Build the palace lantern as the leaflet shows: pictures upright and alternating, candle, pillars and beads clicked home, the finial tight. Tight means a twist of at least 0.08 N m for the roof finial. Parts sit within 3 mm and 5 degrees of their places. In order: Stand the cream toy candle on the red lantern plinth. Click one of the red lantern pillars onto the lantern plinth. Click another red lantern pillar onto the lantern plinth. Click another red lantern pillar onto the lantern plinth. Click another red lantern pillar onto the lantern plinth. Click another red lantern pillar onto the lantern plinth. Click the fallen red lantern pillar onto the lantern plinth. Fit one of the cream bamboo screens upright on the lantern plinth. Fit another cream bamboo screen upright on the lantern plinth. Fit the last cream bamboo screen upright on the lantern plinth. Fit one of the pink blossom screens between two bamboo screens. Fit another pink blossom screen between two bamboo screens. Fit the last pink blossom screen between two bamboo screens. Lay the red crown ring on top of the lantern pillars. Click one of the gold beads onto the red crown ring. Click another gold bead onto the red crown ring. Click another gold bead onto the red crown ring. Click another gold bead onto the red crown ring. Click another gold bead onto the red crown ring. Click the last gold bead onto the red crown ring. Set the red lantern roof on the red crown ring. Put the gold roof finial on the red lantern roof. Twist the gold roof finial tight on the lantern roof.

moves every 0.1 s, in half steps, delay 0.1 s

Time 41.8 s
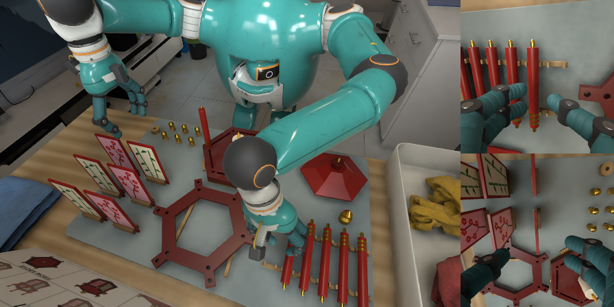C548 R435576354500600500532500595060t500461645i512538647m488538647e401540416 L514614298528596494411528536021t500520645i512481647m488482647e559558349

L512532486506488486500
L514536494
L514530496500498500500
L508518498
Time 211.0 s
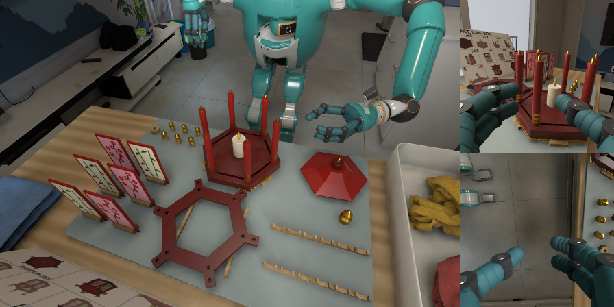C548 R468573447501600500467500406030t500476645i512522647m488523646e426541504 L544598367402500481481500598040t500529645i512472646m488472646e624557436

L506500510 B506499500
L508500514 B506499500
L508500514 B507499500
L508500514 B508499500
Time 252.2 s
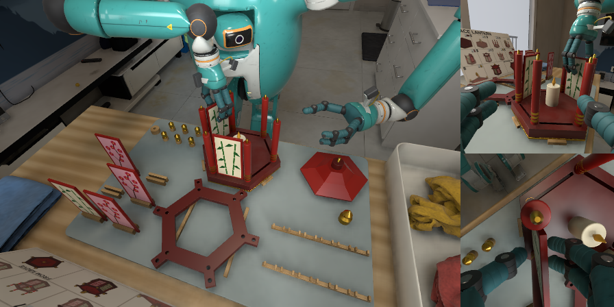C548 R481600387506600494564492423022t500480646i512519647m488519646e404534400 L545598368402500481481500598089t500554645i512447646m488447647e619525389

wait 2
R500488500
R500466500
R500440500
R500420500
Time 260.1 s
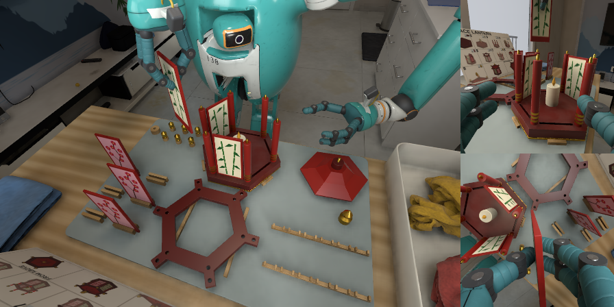C548 R471552356494600496415493448000t500492645i512507647m488508646e415505402 L545597368402500481481500598089t500554645i512447646m488447647e619525389

R598502539502522500500
R598500539500522498500
R598500541500524498500m500480489
R596500541500524500500
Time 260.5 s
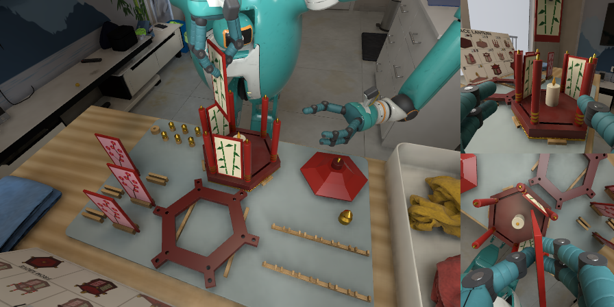C548 R492553365494600497407493463000t500492645i512507647m488508646e429503399 L545598368402500481481500598089t500554645i512447646m488447647e619525389

R598500539500522500500e580482499
R594502537500522498500
R586504535500522500500
R566508527500516500500
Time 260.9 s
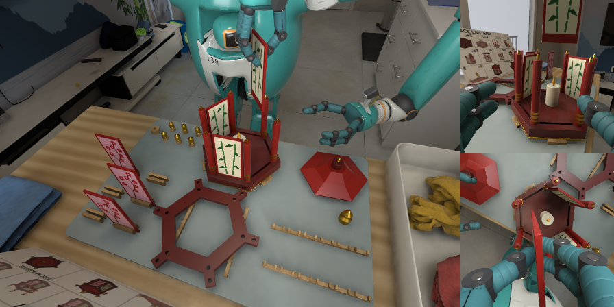C548 R512553373493600498403493479000t500492645i512507647m488507646e446500399 L545598368402500481481500598089t500554645i512447646m488447647e619525389

R536514516
R510514504500502498500
R500510500
R498506498
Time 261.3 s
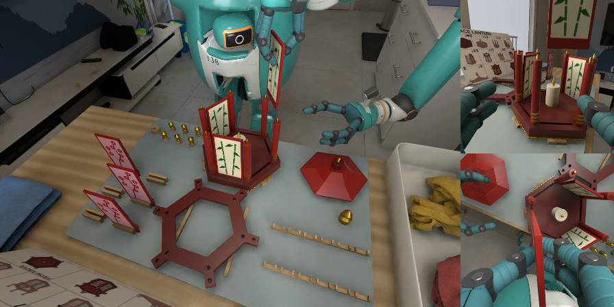C548 R517556375493600499402493482000t500492645i512507647m488507646e450501399 L545598368402500481481500598089t500554645i512447646m488447647e619525389

hold
R500500500
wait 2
R500504500498500500500
R500512500
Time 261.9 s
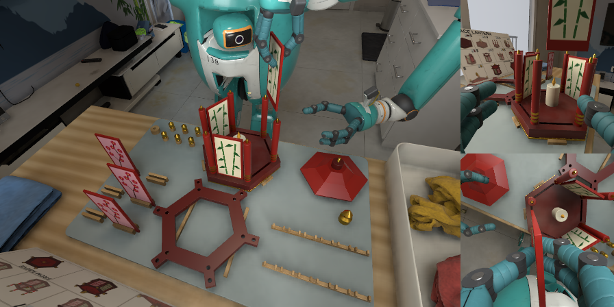C548 R517556375493600499402493482000t500492645i512507647m488507646e450502399 L545598368402500481481500598089t500554645i512447646m488447647e619525389

R498528500
R498544498498500500500
R500562498
R502574500
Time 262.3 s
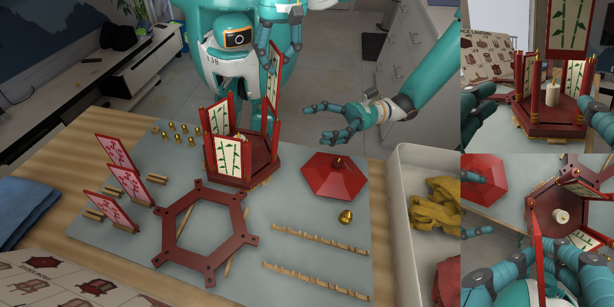C548 R516562375493600497402493482000t500492645i512507647m488507646e449504398 L545598368402500481481500598089t500554645i512447646m488447647e619525389

R502580502e502534488
R500580502
R500582500
R500578500
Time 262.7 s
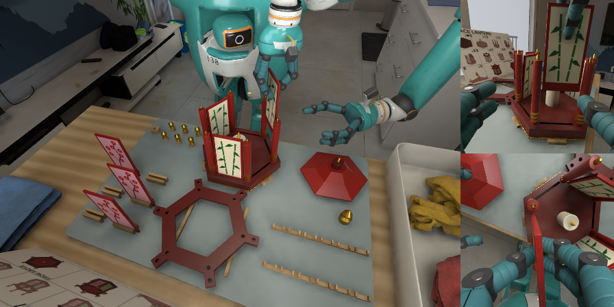C548 R517581375493600497402493482000t500492645i512507647m488507646e449514394 L545598368402500481481500598089t500554645i512447646m488447647e619525389

R500564500
R500546500
R498532500
R500522500
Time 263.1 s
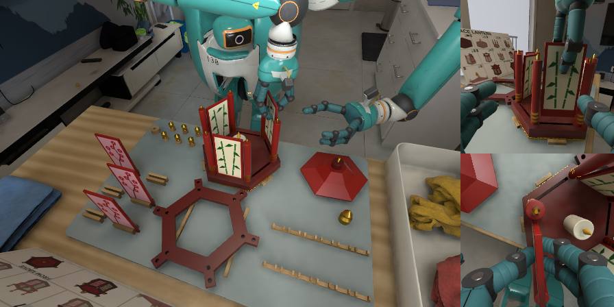C548 R517593375493600497402493482000t500492645i512507647m488507646e449520393 L545598368402500481481500598089t500554645i512447646m488447647e619525389

R500514500
R500508500
hold
hold
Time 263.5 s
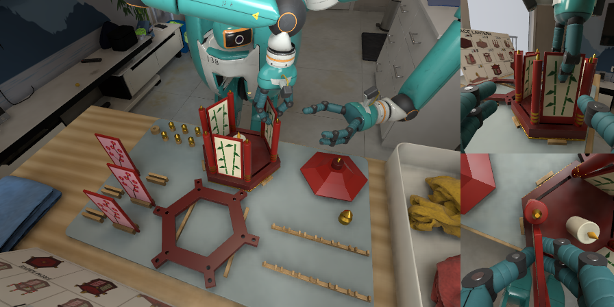C548 R517596375493600497402493482000t500492645i512507647m488507646e450522393 L545598368402500481481500598089t500554645i512447646m488447647e619525389

R500500500
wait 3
R498502500
hold
R498502500
R500502500
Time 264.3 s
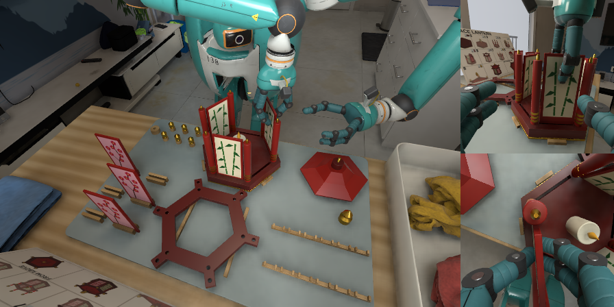C548 R516596375493600497402493482000t500492645i512507647m488507646e449522393 L545598368402500481481500598089t500554645i512447646m488447647e619525389

R500504500
R500506500
R500506500
R500506500
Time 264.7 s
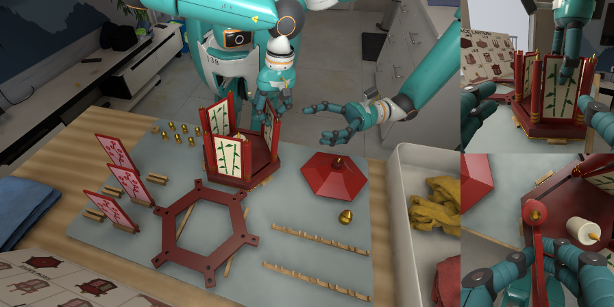C548 R516598375493600497402493482000t500492645i512507647m488507646e449522393 L545598368402500481481500598089t500554645i512447646m488447647e619525389

R500508500
R498510500
R498510500
R498508500
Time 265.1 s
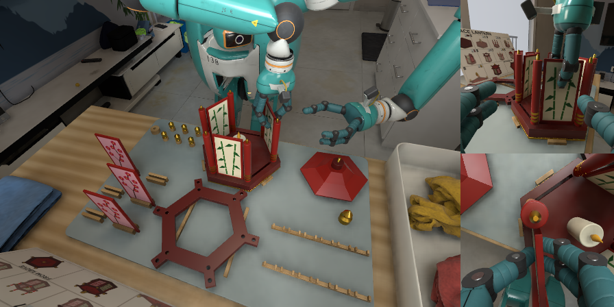C548 R516599375493600497402493482000t500492645i512507647m488507646e449524393 L545598368402500481481500598089t500554645i512447646m488447647e619525389

R500506500
R500504500
R500504500
R500504500
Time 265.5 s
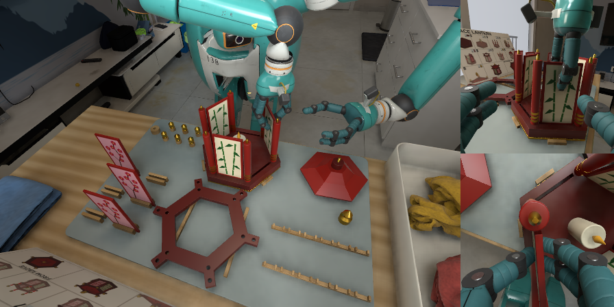C548 R516600375493600497402493482000t500492645i512507647m488507646e449524393 L545598368402500481481500598089t500554645i512447646m488447647e619525389

hold
R500500500
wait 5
Rt500520489i500483492m500483491
R498500500t500508496i500493497m500493497
Rt500499500i500501500m500501500
Rt500498500i500502500m500502500
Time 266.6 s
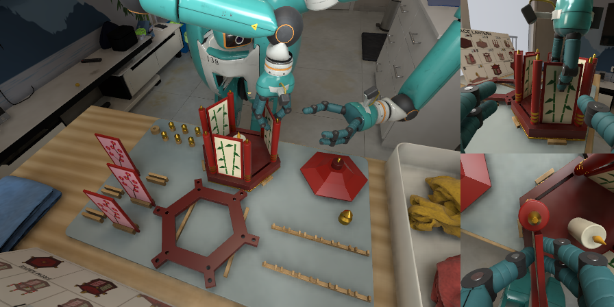C548 R516601375493600497402493482001t500490645i512508647m488508646e449524393 L545598368402500481481500598089t500554645i512447646m488447647e619525389

Rt500498500i500502500m500503500
hold
Ri500501500m500501500
Rm500499500
Rm500499500
Ri500502500m500500501
Rt500496500i500505499m500504500
Rt500492500i500508499m500508500
Ri500507500m500508500
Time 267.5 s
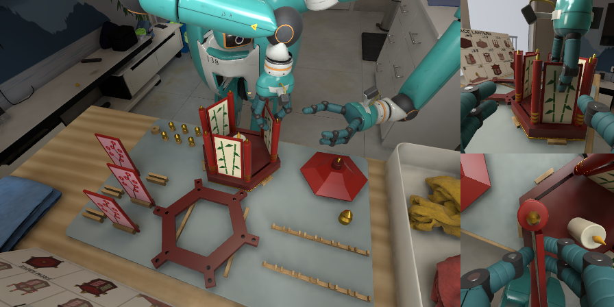C548 R516601375493600497402493482009t500486645i512513646m488512646e449524392 L545598368402500481481500598089t500554645i512447646m488447647e619525389

hold
hold
hold
hold
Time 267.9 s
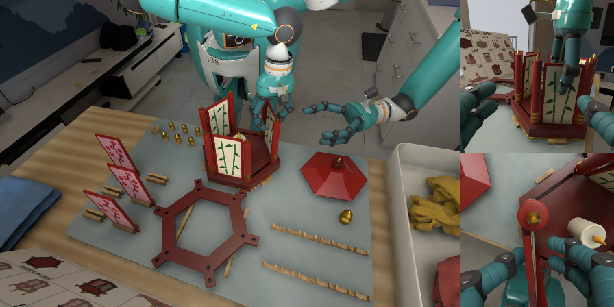C548 R516601375493600497402493482021t500480645i512518647m488519647e449524392 L545598368402500481481500598089t500554645i512447646m488447647e619525389

hold
R500496500
R500478500
R500456500
R500430500
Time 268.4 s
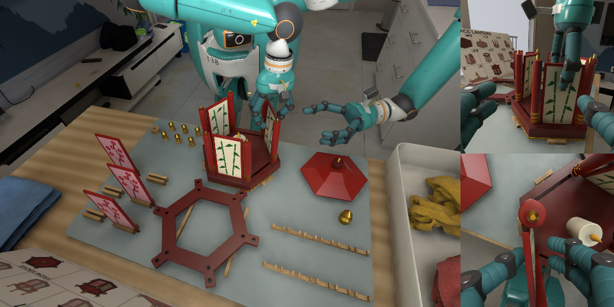C548 R516597375493600497402493482021t500480645i512518647m488519647e449523393 L545598368402500481481500598089t500554645i512447646m488447647e619525389

R498418498
R492428492500492500500
R484450484500480500500
R474474478502470500500
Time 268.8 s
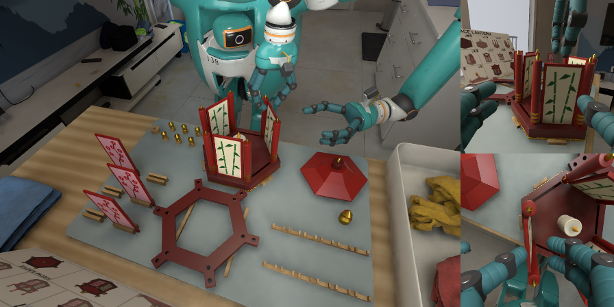C548 R514581373494600496403493476021t500480645i512518647m488519647e446515394 L545598368402500481481500598089t500554645i512447646m488447647e619525389

R468490474502464500500
R464496472500462500500
R466496472500462500500e470500500
R466494470500462500500
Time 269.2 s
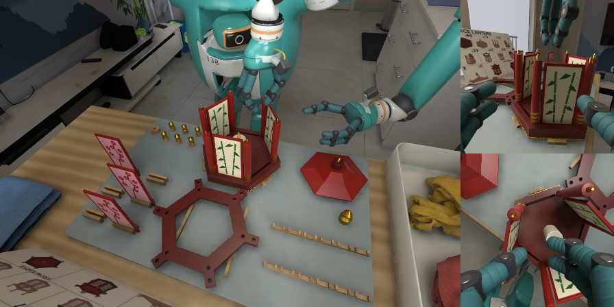C548 R507580367495600495414493450021t500480645i512518647m488519647e439515394 L545598368402500481481500598089t500554645i512447646m488447647e619525389

R466496468502462500500
R464502470502462500500
R464506470500462500500
R466508470500462500500
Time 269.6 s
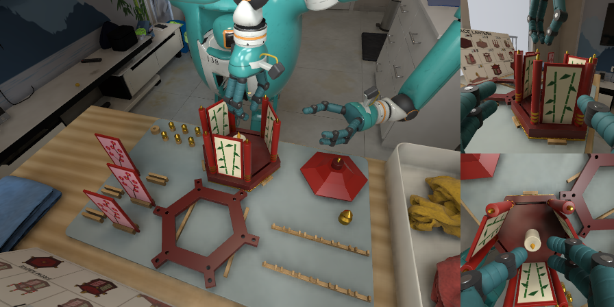C548 R500579361496600495429494430021t500480645i512518647m488519647e435517394 L545598368402500481481500598089t500554645i512447646m488447647e619525389

R466508470500462502500
R466508470500460502500
R468510472500462500500
R470514474500466500500
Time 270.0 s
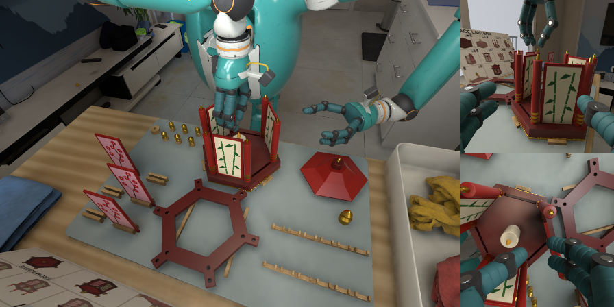C548 R493581355497600495452494413021t500480645i512518647m488519647e429520394 L545598368402500481481500598089t500554645i512447646m488447647e619525389

R474518478500472500500
R486530488500484500500e492512500
R494540496500494500500
R500542500
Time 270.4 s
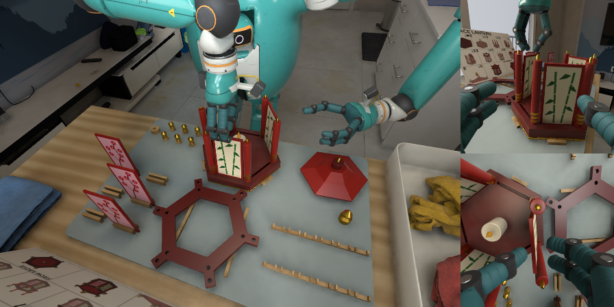C548 R488587351498600494467494406021t500480645i512518647m488519647e426524394 L545597368402500481481500598089t500554645i512447646m488447647e619525389

R500536500
R500522500
R500514502
hold
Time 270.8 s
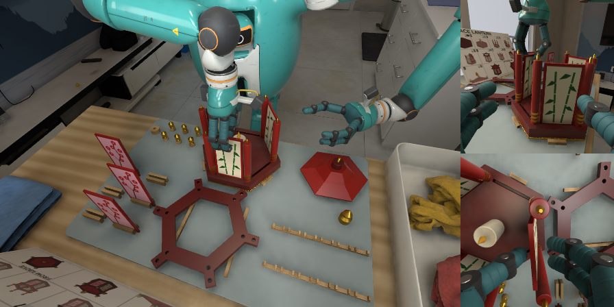C548 R488593351498600494467494406021t500480645i512518647m488519647e426527393 L545598368402500481481500598089t500554645i512447646m488447647e619525389

R502502500
hold
hold
Rt500504500i500496500m500496500
Ri500495500m500495500
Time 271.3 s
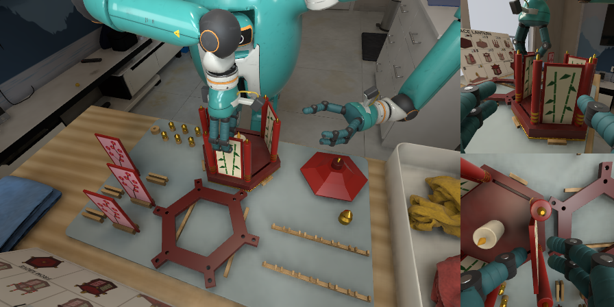C548 R489593351498600494467494406021t500480645i512518647m488519647e426527393 L545598368402500481481500598089t500554645i512447646m488447647e619525389

Rt500505500i500495500m500495500
Rt500501500i500499500m500499500
Rt500507498i500494498m500495498
Rt500502500i500498500m500497500
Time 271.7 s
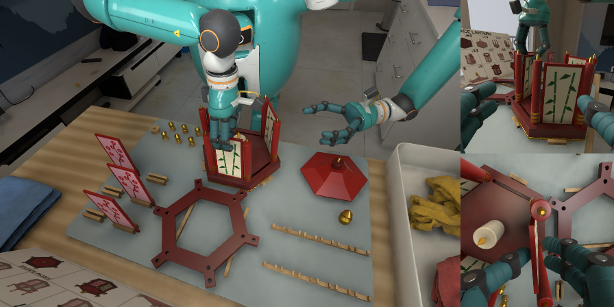C548 R489593351498600494467494406012t500485645i512514647m488514647e426527393 L545598368402500481481500598089t500554645i512447646m488447647e619525389

Rt500506498i500495498m500495498
Rt500499501i500501501m500500501
Rt500504499i500496499m500497499
Rt500506498i500495499m500496499
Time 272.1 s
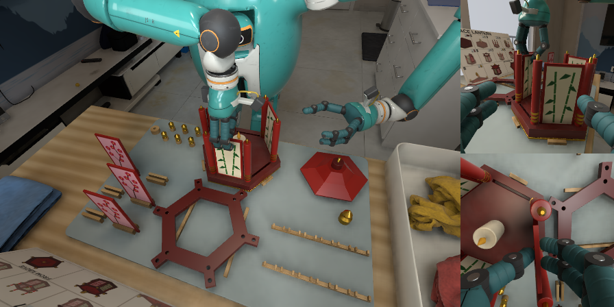C548 R489593351498600494467494406002t500490644i512509646m488510646e426527393 L545598368402500481481500598089t500554645i512447646m488447647e619525389

R498500498t500498501i500501501m500501501
Ri500503501
R498498496t500496502m500502501
R498500496t500498501
R500500494
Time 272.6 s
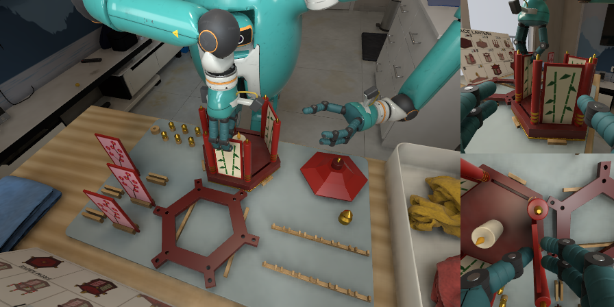C548 R488593351498600494467494406008t500487646i512512647m488512647e426527393 L545598368402500481481500598089t500554645i512447646m488447647e619525389

R500500494
R498500496
R498500496
Ri500499500
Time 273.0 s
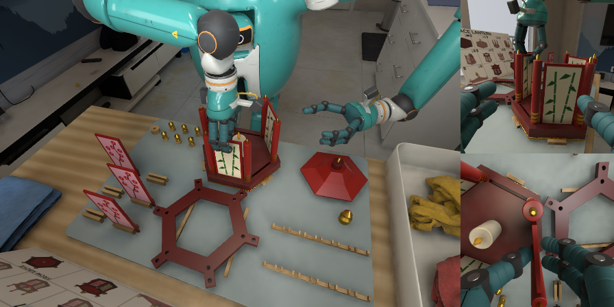C548 R488593350498600494467494406008t500487646i512512647m488512647e426528393 L545598368402500481481500598089t500554645i512447646m488447647e619525389

hold
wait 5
R500498498
hold
R498500498
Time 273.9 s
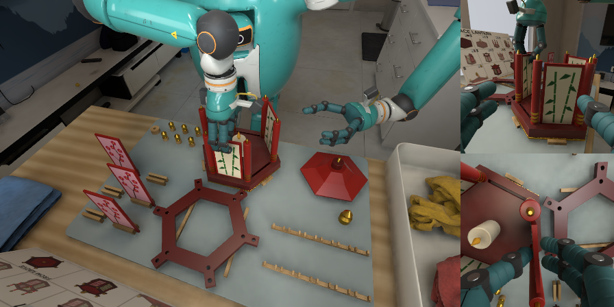C548 R488593349498600494467494406008t500487646i512511647m488512647e426527393 L545598368402500481481500598089t500554645i512447646m488447647e619525389

hold
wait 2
Rt500493500i500508500m500507500
hold
hold
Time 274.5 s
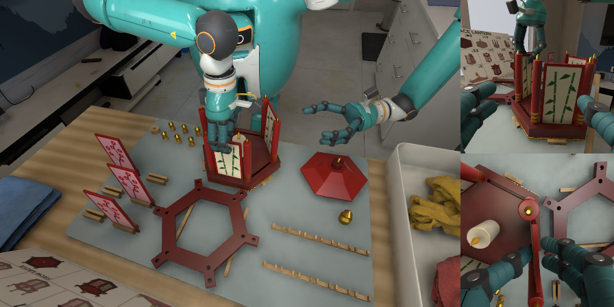C548 R488593349498600494467494406011t500485646i512513647m488513647e426528393 L545598368402500481481500598089t500554645i512447646m488447647e619525389

hold
Ri500501500
hold
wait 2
R500488500
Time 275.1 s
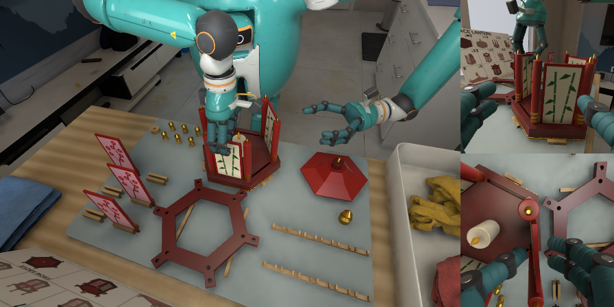C548 R488593349498600494467494406022t500480646i512519647m488519647e426528393 L545598368402500481481500598089t500554645i512447646m488447647e619525389

R500468500
R494448498
R484438498
R460448492
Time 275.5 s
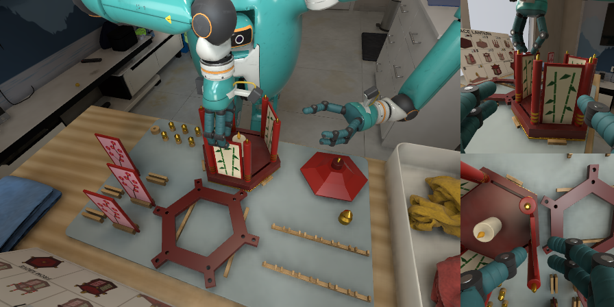C548 R487585349498600494467494406022t500480646i512519647m488519647e426524394 L545598368402500481481500598089t500554645i512447646m488447647e619525389

R430470485e454480514
R408490481
R400494479
R400498479
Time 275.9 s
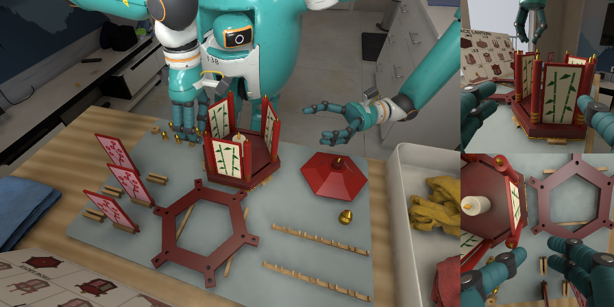C548 R468579345499600494467494406022t500480646i512519647m488519647e413521398 L545598368402500481481500598089t500554645i512447646m488447647e619525389

R398502479
R398508479
R400514477e456506522
R402520477
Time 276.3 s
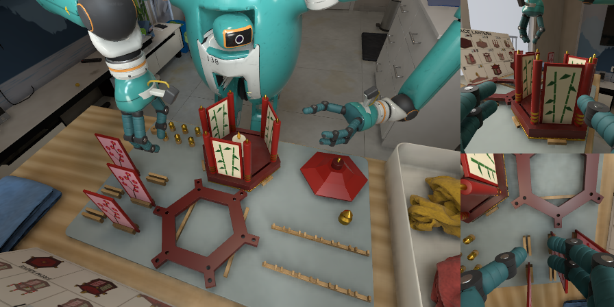C548 R446581340499600494467494406022t500480646i512519647m488519647e402523403 L545598368402500481481500598089t500554645i512447646m488447647e619525389

R404522477
R420532481
R448546489
R474564494
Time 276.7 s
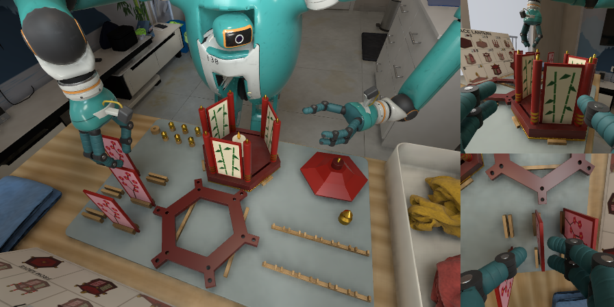C548 R430588337499600494467494406022t500480646i512519647m488519647e396527406 L545598368402500481481500598089t500554645i512447646m488447647e619525389

R488572498
R498566500e500528496
R502548500
R502530498
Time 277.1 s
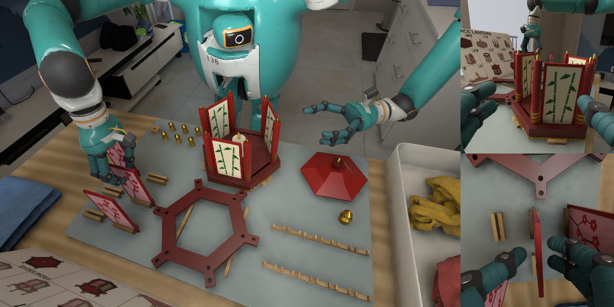C548 R428600336498600495467494406022t500480646i512519647m488519647e395533406 L545598368402500481481500598089t500554645i512447646m488447647e619525389

R500518498
hold
R500504500
hold
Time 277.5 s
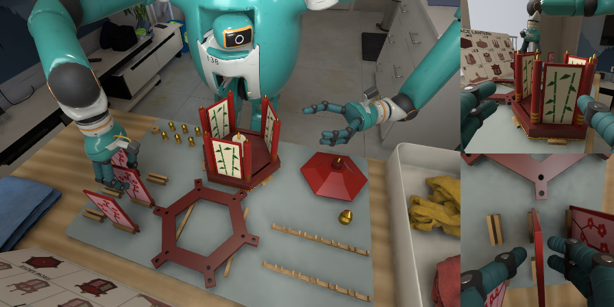C548 R428604336498600494467494406022t500480646i512519647m488519647e396535405 L545598368402500481481500598089t500554645i512447646m488447647e619525389

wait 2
Rt500506500i500494500m500495500
hold
Rt500506500i500494500m500495500
Rt500506500i500494500m500494500
Rt500506500i500494500m500494500
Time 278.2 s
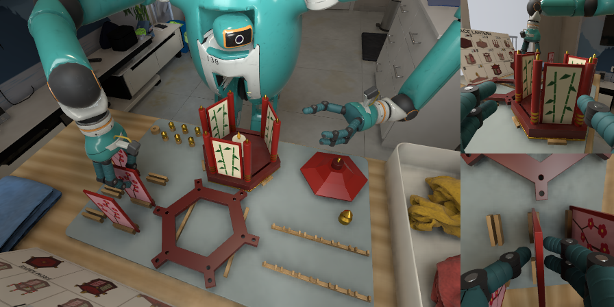C548 R428604336498600494467494406012t500485646i512514647m488514647e396535405 L545598368402500481481500598089t500554645i512447646m488447647e619525389

Rt500506500i500494500m500494500
Rt500506500i500494500m500494500
Rt500503499i500498499m500498499
Rt500512494i500491496m500491496
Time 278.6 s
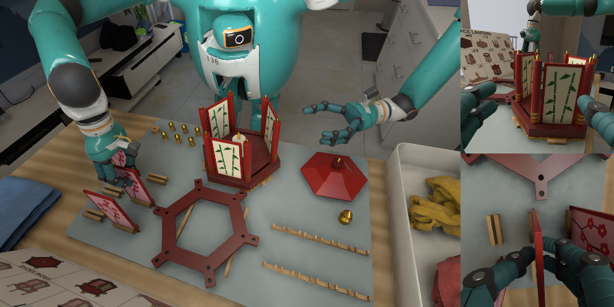C548 R428604336498600494467494406002t500490647i512509648m488509648e396535405 L545598368402500481481500598089t500554645i512447646m488447647e619525389

Rt500522487i500483491m500484491
R500500500t500527482i500478488m500479488
Rt500526483m500479489
Rt500526484i500478488m500479489
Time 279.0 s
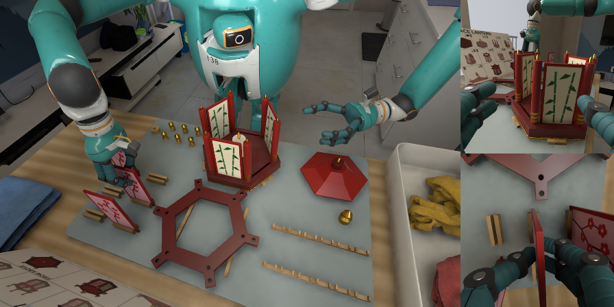C548 R428604336498600494467494406000t500493645i512508647m488508646e396535405 L545598368402500481481500598089t500554645i512447646m488447647e619525389

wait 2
R500488500
R500474500
R500456498
R500440498
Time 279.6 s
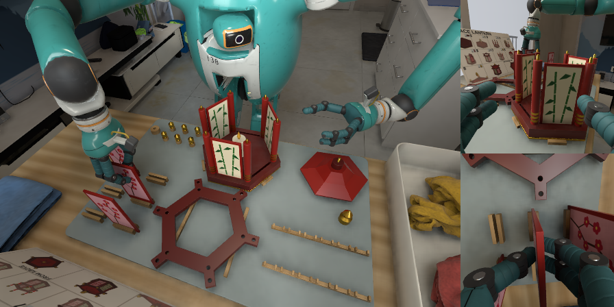C548 R428599336498600494467494406000t500493645i512508647m488508646e395533406 L545598368402500481481500598089t500554645i512447646m488447647e619525389

R500418498
R500402500e506446502
R500394500
R502394502
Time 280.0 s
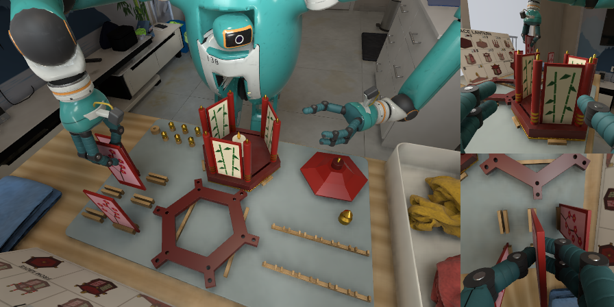C548 R428579336498600494467494406000t500493645i512508647m488508646e396522406 L545598368402500481481500598089t500554645i512447646m488447647e619525389

R518408504502492500500
R538422508500484500500
R564444513500474500500
R582460519500466500500e532474490
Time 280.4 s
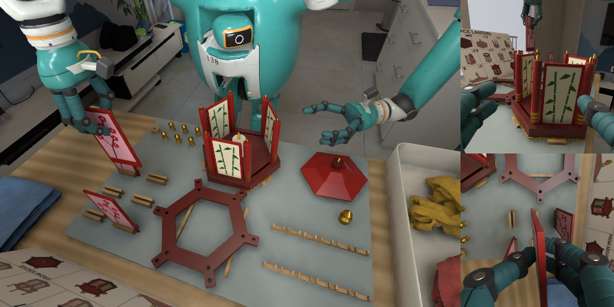C548 R434563337499600494475494403000t500493645i512508647m488508646e399516406 L545598368402500481481500598089t500554645i512447646m488447647e619525389

R594468521500462500500
R596468521500460500500
R594472521500460500500
R594474521500462498500
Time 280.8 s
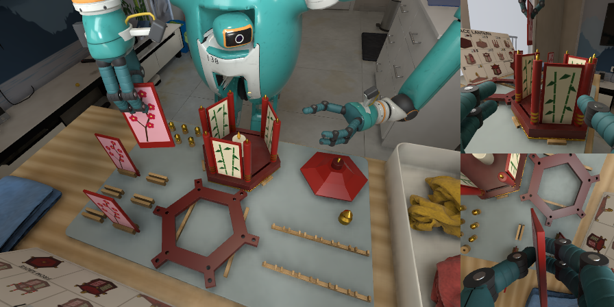C548 R454556342500600494503494400000t500493645i512508647m488508646e407511403 L545598368402500481481500598089t500554645i512447646m488447647e619525389

R598482523500464498500
R604492523500464500500e556488481
R606498523500464500500
R606502525500464498500
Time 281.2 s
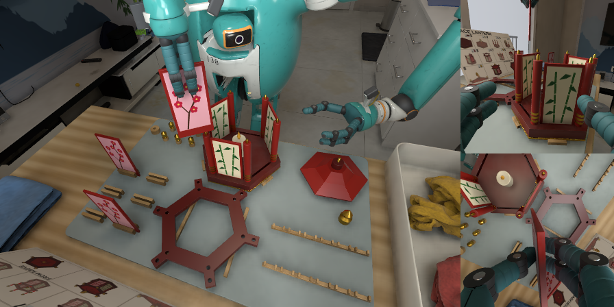C548 R476553346502600494531494405000t500493645i512508647m488508646e418509399 L545598368402500481481500598089t500554645i512447646m488447647e619525389

R606498525498464498500
R604504523500466500500
R600506521500466498500e576498493
R588506517500468498500
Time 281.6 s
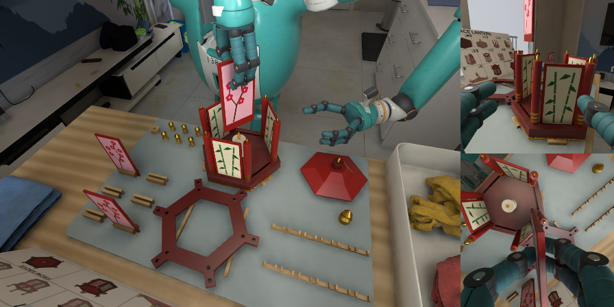C548 R499553352504600495555493416000t500493645i512508647m488508646e433509396 L545598368402500481481500598089t500554645i512447646m488447647e619525389

R554510511500480498500
R522516506
R504512502
R500508500498500500500
